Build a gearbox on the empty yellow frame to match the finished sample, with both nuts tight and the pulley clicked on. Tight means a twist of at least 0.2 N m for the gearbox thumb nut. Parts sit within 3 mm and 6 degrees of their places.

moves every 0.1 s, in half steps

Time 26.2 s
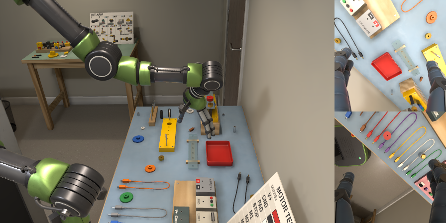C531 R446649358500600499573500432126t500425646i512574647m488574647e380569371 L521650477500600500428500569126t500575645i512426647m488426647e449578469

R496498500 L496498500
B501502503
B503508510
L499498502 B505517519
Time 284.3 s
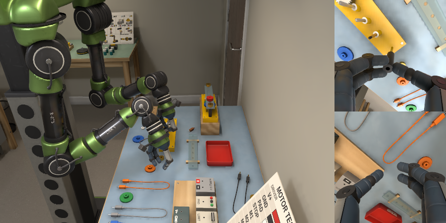C531 R488681463500600500427500569024t500479646i512520646m488520646e400659449 L492683520493600507563510423005t500511629i512489630m488489630e415660567

hold
L498498499
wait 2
L498498499
hold
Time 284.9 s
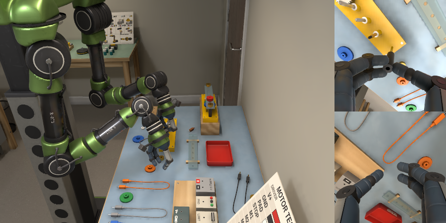C531 R488681463500600500427500569024t500479646i512520646m488520646e400659449 L492683520493600507563510423005t500511629i512489630m488489630e415660567

hold
hold
L497498501
hold
L497500501
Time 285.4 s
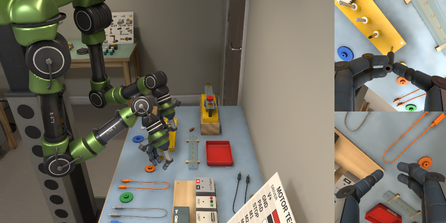C531 R488681463500600500427500569024t500479646i512520646m488520646e400659449 L492683520493600507563510423005t500511629i512489630m488489630e415660567

L497504501
L497506501
L497508501
L498498499
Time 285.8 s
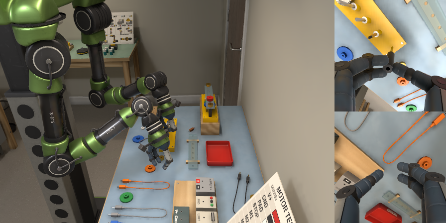C531 R488681463500600500427500569024t500479646i512520646m488520646e400659449 L492683520493600507563510423005t500511629i512489630m488489630e415660567

L497498501
hold
hold
hold
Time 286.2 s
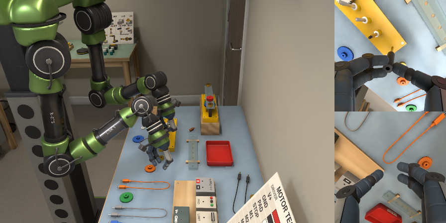C531 R488681463500600500427500569024t500479646i512520646m488520646e400659449 L492683520493600507563510423005t500511629i512489630m488489630e415660567

hold
hold
L500500500
hold
L503500499
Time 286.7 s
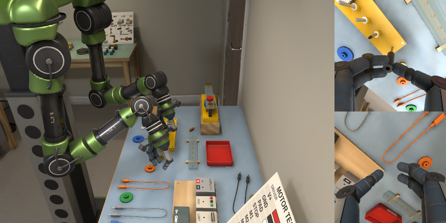C531 R488681463500600500427500569024t500479646i512520646m488520646e400659449 L492683520493600507563510423005t500511629i512489630m488489630e415660567

hold
L502500501
L499500502
hold
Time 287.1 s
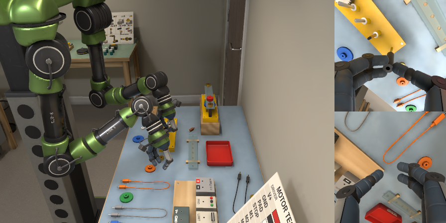C531 R488681463500600500427500569024t500479646i512520646m488520646e400659449 L493683520493600507563510423005t500511629i512489630m488489630e415660567

L497500503t500498499m500504499
hold
L496502500
hold
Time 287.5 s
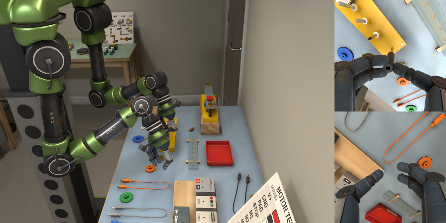C531 R488681463500600500427500569024t500479646i512520646m488520646e400659449 L492683520493600507563510423005t500511629i512489630m488489630e415660567

Lm500503498
L499500497
hold
L501500498
